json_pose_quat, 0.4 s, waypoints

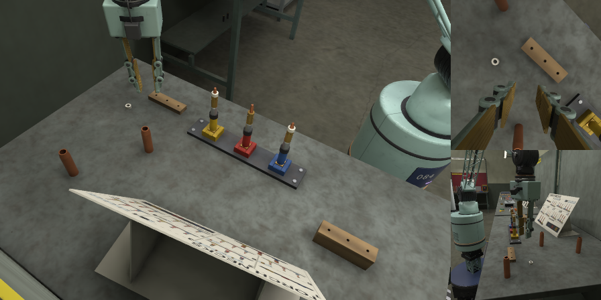R -198 -829 128, 1 2 -100, 18 98 3, 39. Base. Camera 545 -819 699, -62 20 -76, 23 97 6
{"arm": {"position": [-0.198, -0.829, 0.128], "rotation": [0.005, 0.091, 0.996, 0.012], "gripper": 0.039}, "base": [0.000, 0.000, 0.000]}

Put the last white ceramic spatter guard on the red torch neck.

{"arm": {"position": [-0.248, -0.895, 0.052], "rotation": [-0.002, 0.050, 0.999, -0.001]}}
